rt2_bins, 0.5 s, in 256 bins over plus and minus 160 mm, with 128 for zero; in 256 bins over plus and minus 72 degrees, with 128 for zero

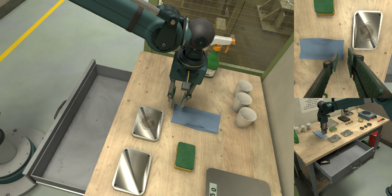R 642 833 242, 0 0 -100, -71 -70 0, 33. Camera 974 412 870, -49 39 -78, 53 84 9

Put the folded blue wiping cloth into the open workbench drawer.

0 130 129 99 131 125 127 203
